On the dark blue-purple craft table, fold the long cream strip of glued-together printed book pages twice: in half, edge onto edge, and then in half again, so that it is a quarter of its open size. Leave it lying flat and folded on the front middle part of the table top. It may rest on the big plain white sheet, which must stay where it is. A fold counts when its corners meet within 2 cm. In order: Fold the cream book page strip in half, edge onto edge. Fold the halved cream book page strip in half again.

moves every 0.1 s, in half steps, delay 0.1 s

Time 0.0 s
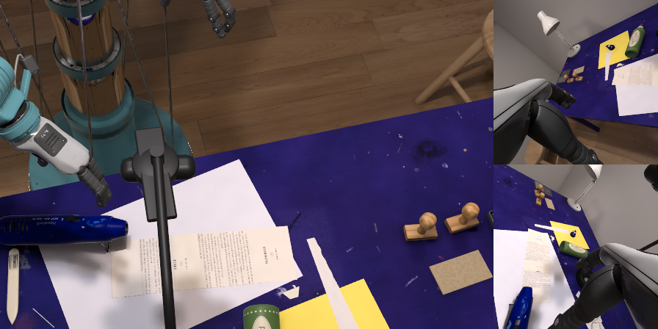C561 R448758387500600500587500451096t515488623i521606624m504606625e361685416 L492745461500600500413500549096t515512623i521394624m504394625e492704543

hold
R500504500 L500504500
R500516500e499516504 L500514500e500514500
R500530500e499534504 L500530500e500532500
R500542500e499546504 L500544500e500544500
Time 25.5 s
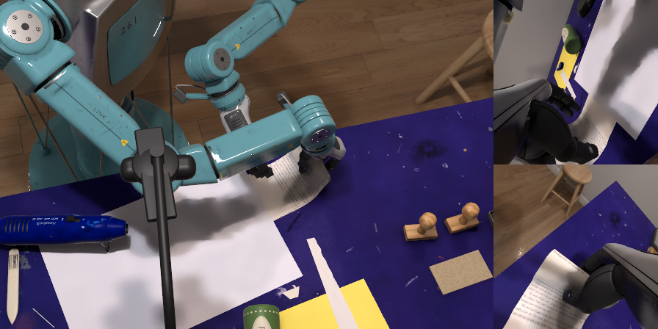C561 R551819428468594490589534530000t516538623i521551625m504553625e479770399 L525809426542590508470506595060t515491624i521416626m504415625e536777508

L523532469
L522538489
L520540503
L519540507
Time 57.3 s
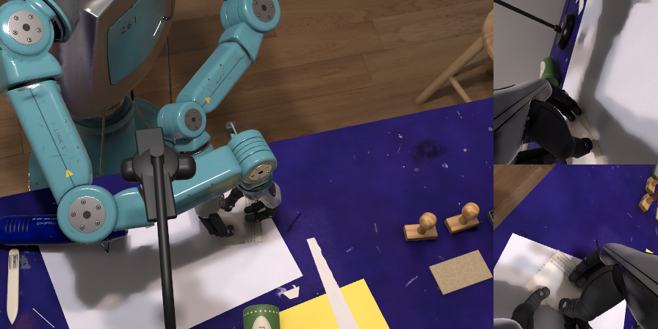C561 R517817403450587493587550505031t515524624i521570625m504571625e454768376 L509824402543590499488507599039t512480624i521426625m504427625e519779492

R515498531
R519508537
R515516531
R508524515 Li500501500
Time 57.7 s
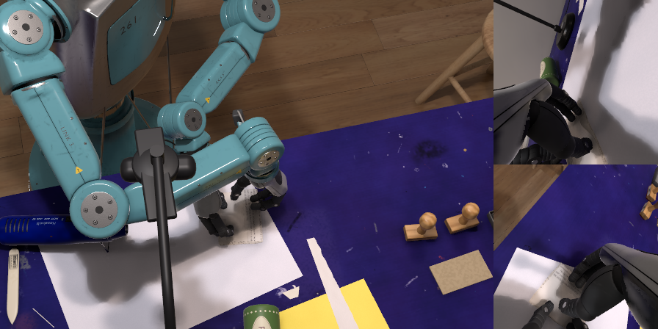C561 R520817410450587493586550505030t515524624i521569625m504570625e458769379 L509824402543590499488507599039t512480624i521426625m504427625e519778491

R502526502
R500524498
R500510498
R500490500
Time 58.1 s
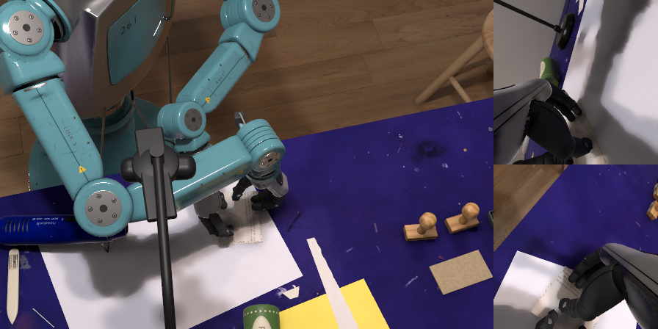C561 R521821411450587493586550505028t515524624i521568625m504568625e459771380 L509824402543590499488507599039t512480624i521426625m504427625e519778491

R498476500i500502501
R500470498
R501474492
R503488480
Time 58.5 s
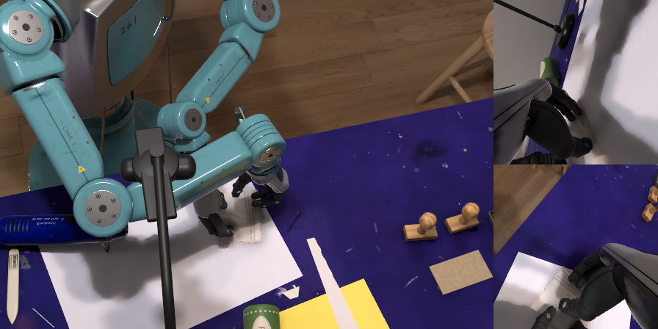C561 R521816411451587493587550505030t515524624i521570626m504569625e459770380 L509824402543590499488507599039t512480624i521426625m504427625e519778491

R504498464
R504500448
R505504444
R506512448
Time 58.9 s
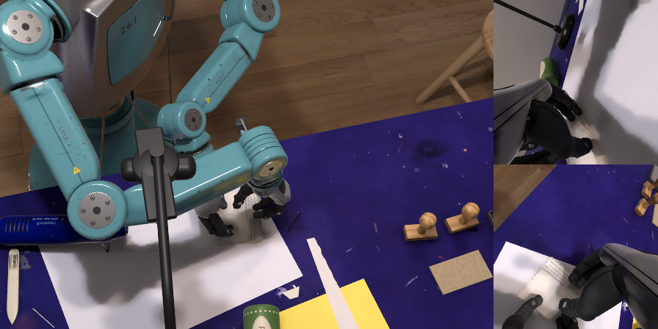C561 R521815402450587493586550505030t515524624i521570626m504569625e458768378 L509824402543590499488507599039t512480624i521426625m504427625e519778491

R504520464
R502526484
R501528496
R500524500
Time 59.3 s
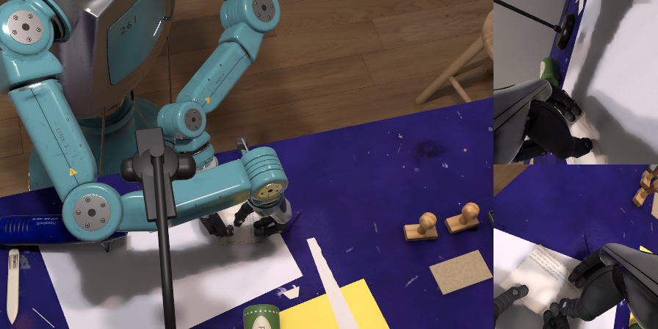C561 R522819396450587493586550505030t515524624i521570626m504569625e456768377 L509824402543590499488507599039t512480624i521426625m504427625e519778492

R500508500
R500490500i500501500
R500478500
R500470500
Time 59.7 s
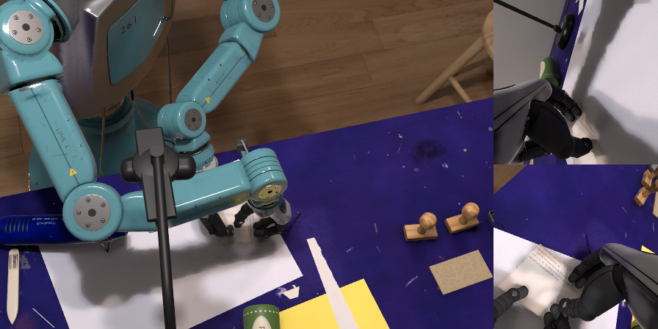C561 R522819396450587493587550505030t515524624i521569626m504569625e456768377 L509824402543590499488507599039t512480624i521426625m504427625e519778491

R500474500
hold
hold
hold
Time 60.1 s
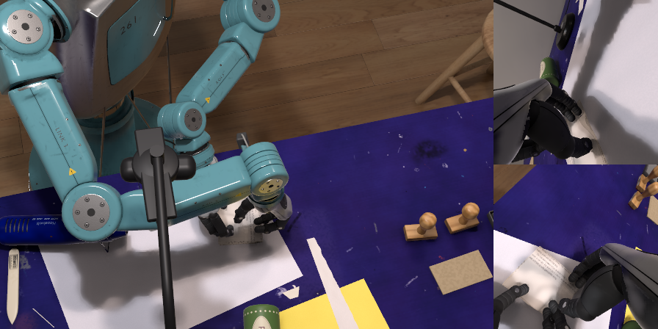C561 R522815396450587493586550505030t515524624i521569626m504569625e456767376 L509824402543590499488507599039t512480624i521426625m504427625e519778491

R501492508 L502498502
R502484516 L498486502
R501476522 L492470501
R500474526 L485462504e507484493
R500478526 L472462512
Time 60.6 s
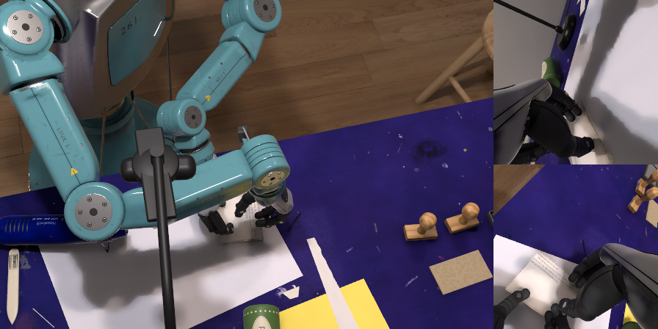C561 R522812399450587493586550505030t515524624i521569626m504569625e458766376 L508821402543590500488506599039t515480624i521427625m504427625e519778491

R501482520 L459466518
R500488512 L459474518
L468482513t500505500i500494500m500494500
L483492507t500510500i500489500m500489500
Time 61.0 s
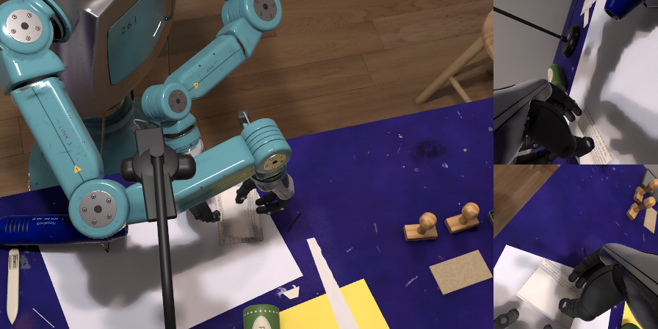C561 R522808404451587493587550505030t515524624i521569626m504569625e459765377 L501813405543590499488507599039t515480624i521427625m504427625e519776490

hold
hold
hold
Rt500497500i500503500m500503500 L507498517495502503500
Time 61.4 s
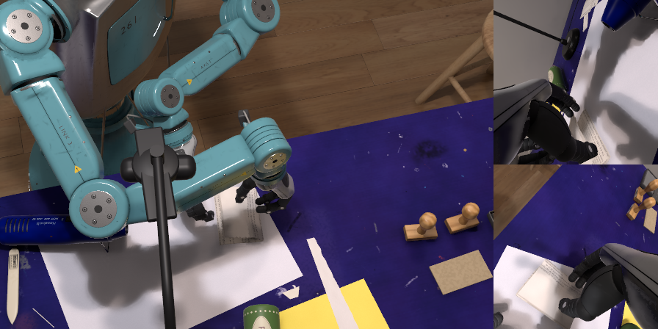C561 R522808404450587493586550505030t515524624i521569626m504569625e459765377 L499812406543590499488506599058t515490624i521416625m504416625e519777490

Rt500491500i500508500m500509500 L515494537489504508500
Rt500489500i500510500m500511500 L525492563481508517500
R500502500498500498500t500492500 L531490578476510523500e572526610
R500504500500500488500 L539490585472512524500e573520633
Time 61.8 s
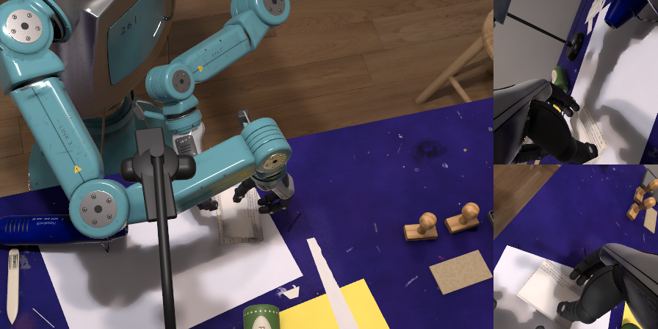C561 R522808404450587493586550505045t515517624i521577626m504577625e459765377 L501811413537593491491514599059t515490624i521416625m504416625e526780499

R496506499502498476500m500501500e457506479 L550492583470512524500
R494508499503498466500 L564498571468510523500
R492510501504498462500 L577504554464508521500
R492512501506500462500 L585512539465508517500
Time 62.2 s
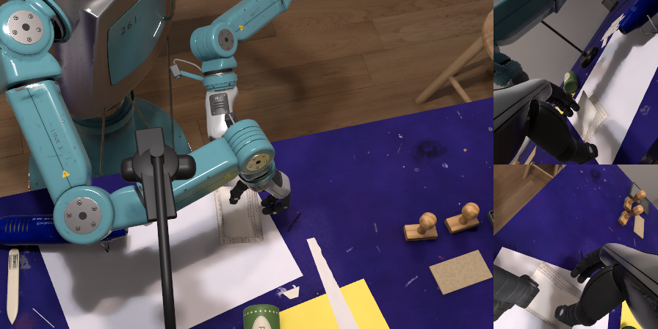C561 R522809404465593493593536506052t515513624i521580626m504581625e452767374 L511809429519593468495534594059t515490624i521416625m504416625e539783530

R494512499505500464500 L587514530467506515500
R494510497503498466500 L572512521474504512500
R494508499503498468500 L550510516481504507500
R496506499503500480500 L525506508489502504500
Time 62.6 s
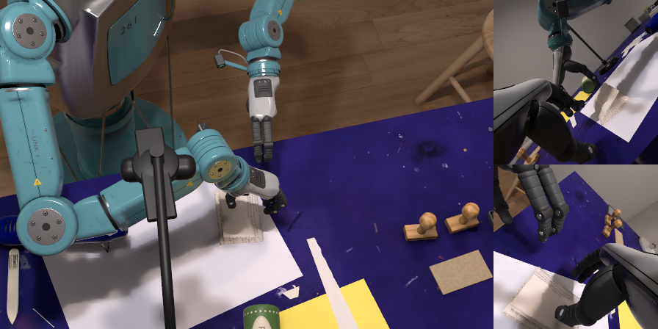C561 R522812404491600496599509508052t515513624i521580626m504581625e437770371 L528811435507584447494554584060t515490624i521416625m504416625e540782552

hold
hold
hold
L500500500
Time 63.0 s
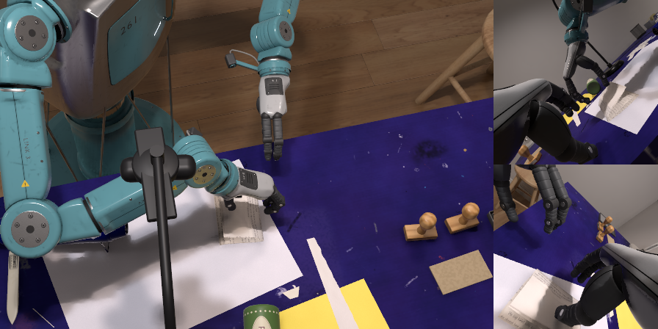C561 R521813404500600497600501508052t515513624i521580626m504581625e432771371 L531812436505582443493558581060t515490624i521416625m504416625e540782555

hold
R500508500500498500500
R502520502500494500500
R502530502500494500500
R500534500500494500500
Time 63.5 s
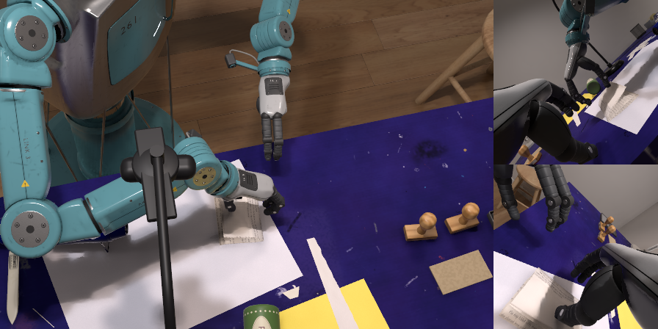C561 R522814404500600497600501510052t515513624i521580626m504581625e432771371 L531812436505582443493558581060t515490624i521416625m504416625e540782555

R498532500
R498530500
R498524502
R498520500
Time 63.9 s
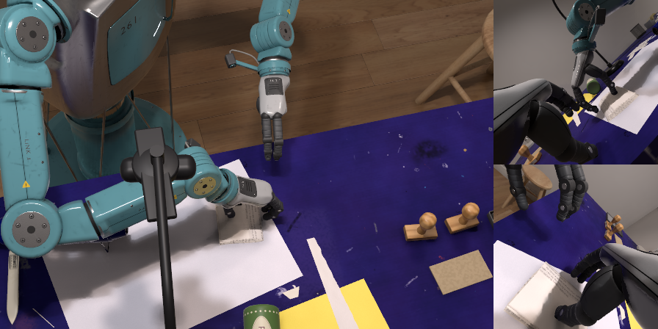C561 R522821404500600497599501512052t515513624i521580626m504581625e431774372 L531812436505582443493558582060t515490624i521416625m504416625e540782555

R498512500
hold
hold
hold
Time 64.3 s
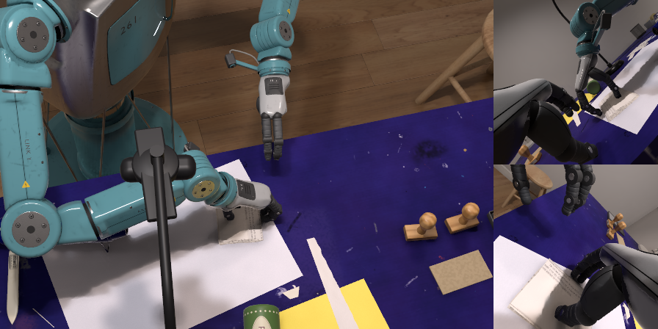C561 R521824404500600497599500512052t515513624i521580626m504581625e431774373 L531812436505582443493558582060t515490624i521416625m504416625e540782555

R502504500t500503500i500497500m500497500
R504504501t500505500i500495500m500495500
R504504501i500495500m500495500
R504504499t500505500i500495500m500495500
hold
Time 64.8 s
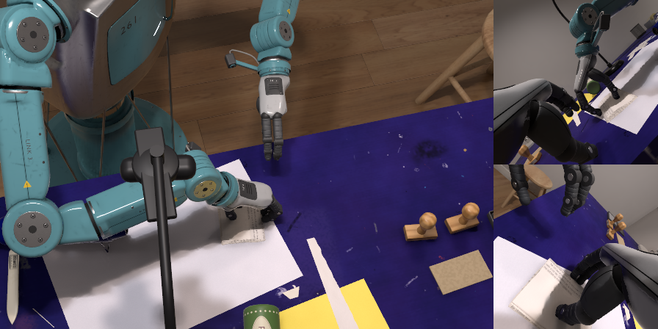C561 R522824404500600497599500512046t515516624i521577626m504576625e431775373 L531812436505582443493558582060t515490624i521416625m504416625e540782555

Rt501508499i500495499
R498504500t502522496i500485497m500493498
Rt503534490i499477494m500489497
Rt502525492i499482495
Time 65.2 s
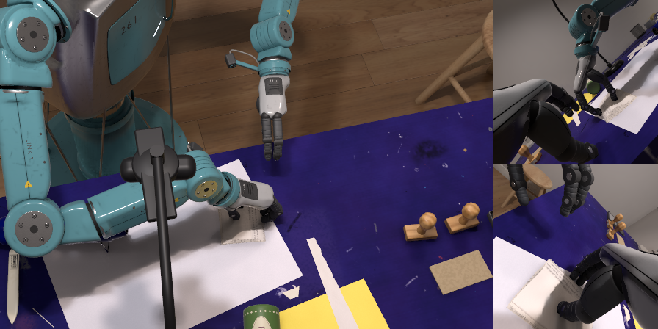C561 R523824404500600497599500512035t516523624i521572625m504573625e432775373 L531812436505582443493558582060t515490624i521416625m504416625e540782555

Rt501511497i500490498m500494499
Rt500500502i500496500m500497501
Rt500495503i501499501m500499501
Rm500498501
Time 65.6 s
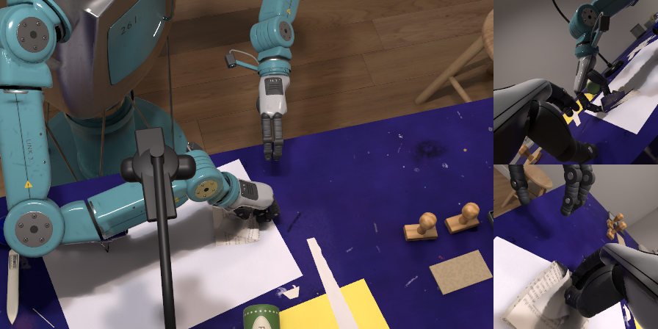C561 R522824404500600497599500512008t516539620i520560623m504564623e432775373 L531812436505582443493558582060t515490624i521416625m504416625e540782555

Rt499496502
Rt499496502i500500501
Ri500501501
hold
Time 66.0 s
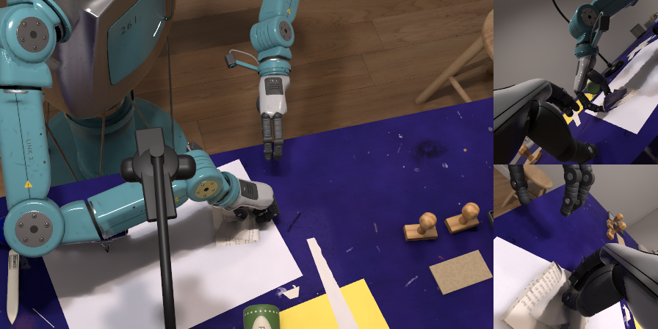C561 R522824404500600497599500512013t516534623i521560624m504564625e432775373 L531812436505582443493558581060t515490624i521416625m504416625e540782555

hold
R496502499t499497500
R494500499t499493501i500506501m500504501
R494498499t499485501i500514501m500512501
R496494497t500482501i500518501m500516501
R498482500t500484500i500513500m500512500
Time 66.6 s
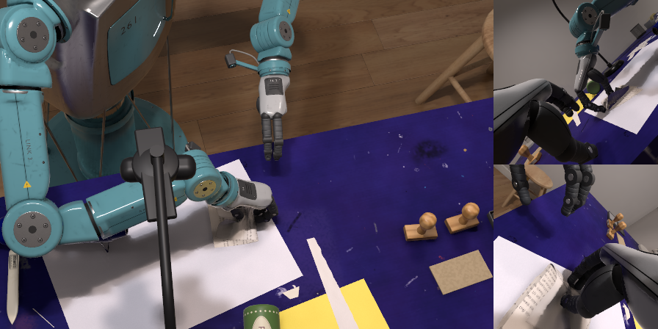C561 R522823404500600497599501512025t515527624i521567626m504568625e431775373 L531812436505582443493558582060t515490624i521416625m504416625e540782555

R500466500t500489500
R500456500t500497500
R500454500
R500460500
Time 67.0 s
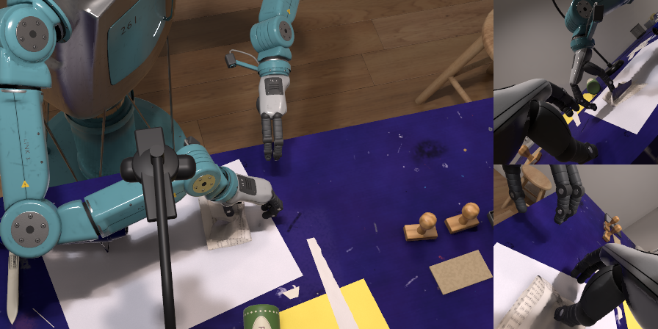C561 R521817404500600497599500512053t515512624i521580626m504580626e431772371 L531812436505582443493558581060t515490624i521416625m504416625e540782555

R500466500t500501500
R500480500
hold
hold
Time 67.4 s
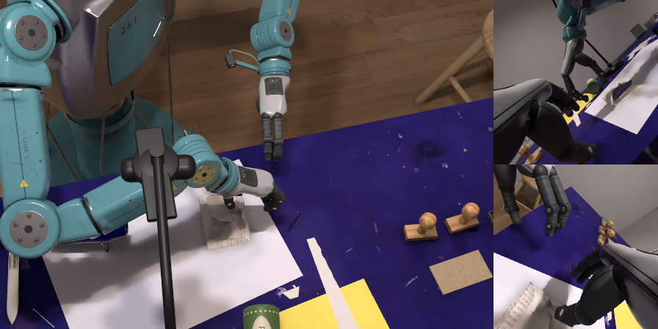C561 R521810404500600497599501512052t515513624i521580626m504580625e432770370 L531812436505582443493558582060t515490624i521416625m504416625e540782555

hold
R498502498498498514500t500505500i500495500m500495500 L483498495507498497500t500493500i500506501m500505501
R494504497496498528500 L463496488515494492500t500487500i500512501m500511501
R492502497494498538500t500505500i500495500m500495500 L440494483524490488500i500512500m500512500
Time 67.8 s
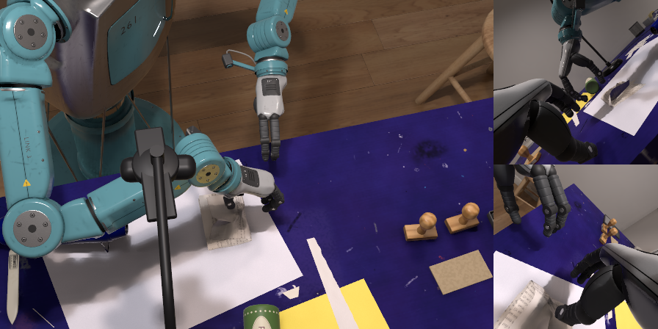C561 R521811403493600496599507513047t515515625i521578626m504577625e434770370 L528812435507584445493555583053t515487624i521419626m504418625e540782554

R488502496492496541500t500504500i500496500m500496500 L420494480531488483500t500495499i500503499m500502499e493518412
R488504496492496541500m500498500 L408492478535488481500t501483496i500510497m500505498
R490506496492496541500t501513497i500491498m500495498 L409492474536488479500t500499500i500501500m500502500
R490510496494498538500t500501500i500498500m500499500e552484514 L416494465537486481500t501493499i500507500m500504500
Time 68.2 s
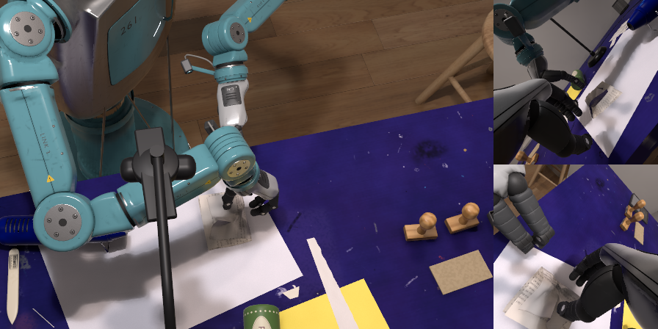C561 R517811402465593491592536514038t515520624i521572626m504573625e446767372 L512811432521592466492536593028t515472623i521431624m504427624e538786537

R492516499495498530500t500499500i500501500 L428496453535486483500t500507502i500497501m500500501
R494528497497500518500i500504501 L451498438528490488500e451476373
R498536500 L473500425522494491500e470456392
R500532500 L488502419517496495500e470452408
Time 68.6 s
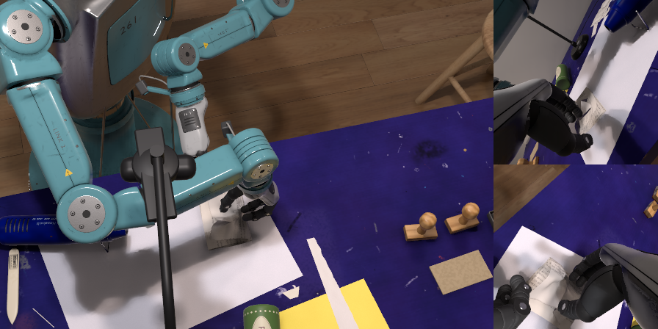C561 R515815402448585488583553514035t515522624i521572625m504572625e454766375 L499810421533594490486515598033t515476624i521430625m504428625e527785508

R498524500 L492504418515496496500e462460421
R498520500 L501504429510496498500e469462439
R500518500 L509508443506498499500e483462455
Rm500502500 L518512460e494474475
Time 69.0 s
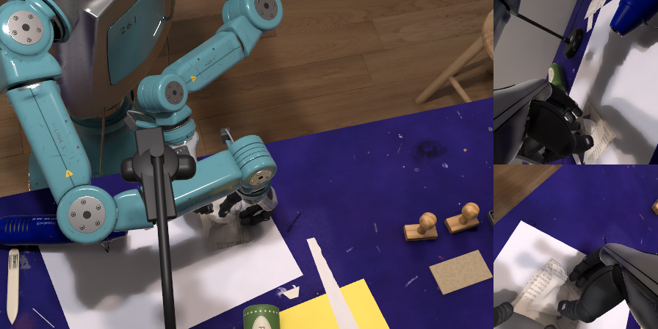C561 R515820402448585488584553513034t515522624i521571625m504570625e454768376 L499811406536593501484505598034t515477625i521429625m504428625e520776490

R500506500m500503500 L522514475500500500500
Ri500503500 L518510489
Ri500504500m500503501
hold
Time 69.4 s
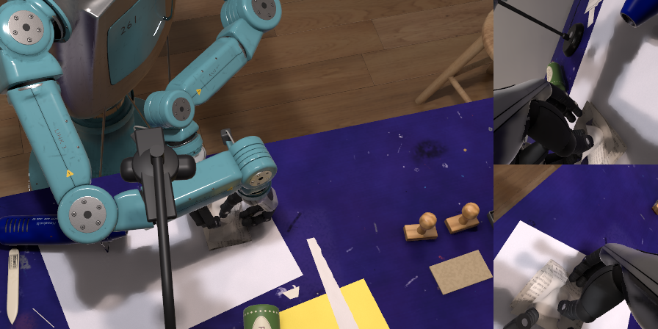C561 R515821402448585488584553514034t515522624i521569625m504571624e454768376 L502813401537593502483505599034t515478625i521429625m504428625e519772487

Ri500505501
Ri500506501
L500502498t500501500i500499500m500499500
Ri500506501m500503501 L505510495
Ri500507501 L512518490500502500500t500501500
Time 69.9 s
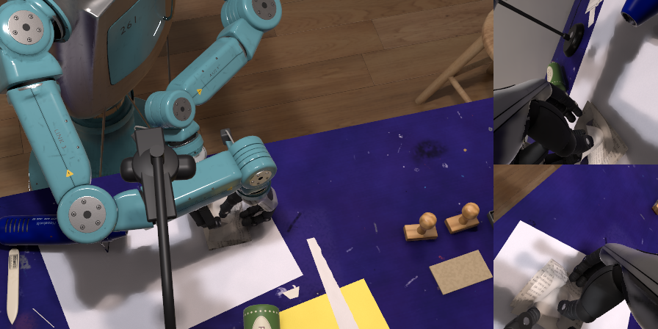C561 R515821402449585488584553514034t515522624i521570625m504572625e454768376 L502813401537593501484505599035t515478625i521428625m504428625e519772487

L514522490500504500500
Ri500508502m501504502 L509522491
L507522495
L502520498
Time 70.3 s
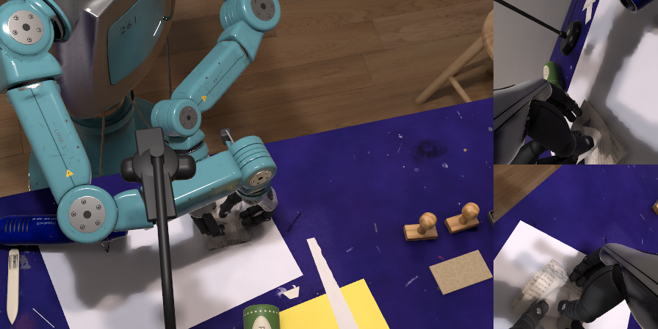C561 R515821402449585488584553514035t515521624i521571625m504572625e454768376 L504818399537593501485505599036t515478625i521428625m504427625e519773487

Ri501508501 L502518500
Ri501509501m500503501 L502518498
L502518498
L502516500
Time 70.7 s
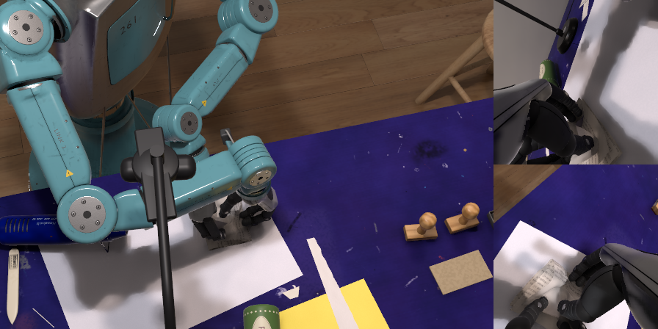C561 R515821402449585488584553513035t515521624i521571626m505572626e454768376 L505822399537593501485505599036t515478625i521428625m504427625e518775488

L502510500
Ri500510500 L502506500
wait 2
Lt500501500
Ri500509501m499503500 Lt500503500i500497501m500497500
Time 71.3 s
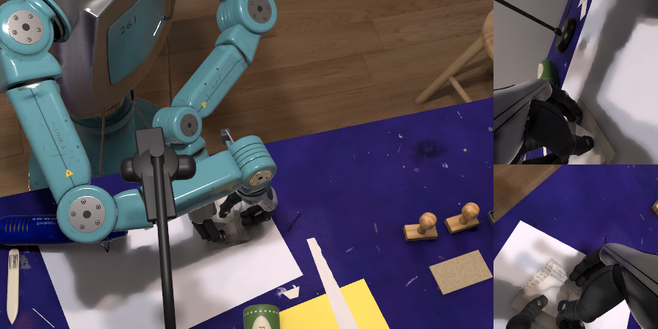C561 R515821402449585488584553513036t515521624i521572625m504572626e454768376 L505823399537593501485505599036t515479624i521428625m504427625e517775488

L500504500500498500500t500510500i501490501m500492500
L496504501500494500500t500518499i501482500m500487500
L491504503502492502500t501520499i501480499m500488500
Ri501510501m500503501 L492504501502490502500t501518499i501483499
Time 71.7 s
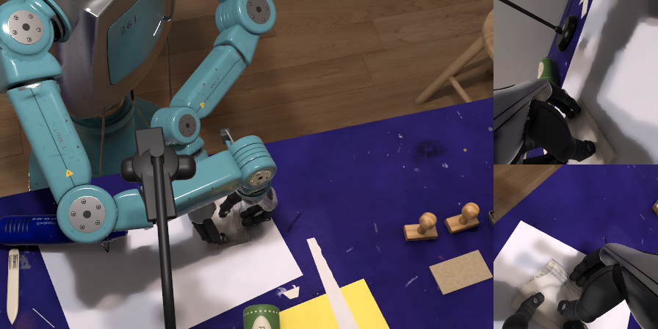C561 R515821402449585488584553514036t515521624i521572625m504573625e454768376 L504823399537593502483505598056t514487624i521417626m504417625e516776487

L492502501500490500500t502514499i500490498
L491502503500490500500i500500499
Ri501510502 L491502503500492500500t502493501i499507501m500503500
Rm500502501 L494500501500492500500t502477501i499515502m500507499
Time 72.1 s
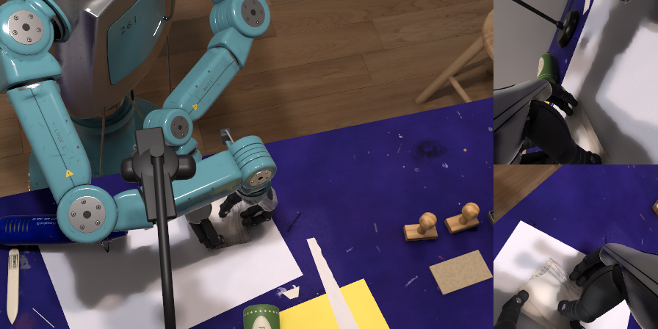C561 R515821402449585488584553514036t515521624i521572625m504573625e454768376 L502824400536593505476504597078t514502623i522405624m504412625e514776486

Lt503465498i499521501m500510499
Lt503471497m500509499
Lt502484497i500511498m500509499
Li500508498m500510499
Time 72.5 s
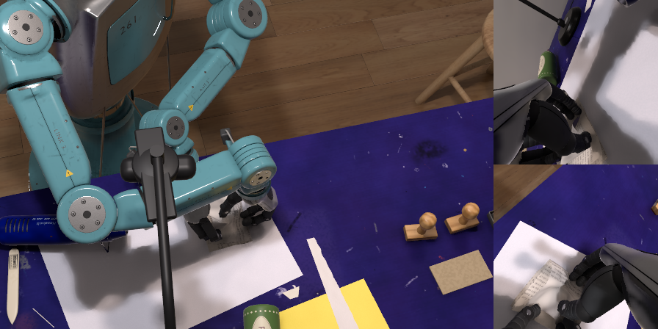C561 R515820402449585488584553514036t515521624i521572626m504573626e454768376 L502823400536593506473504596028t516469622i520426625m504424624e512776486

L500502500t500501501i501505499m500508500
Rm500501500 Lt499504502i501501501
hold
Ri501510500 Lt500503501m500502501
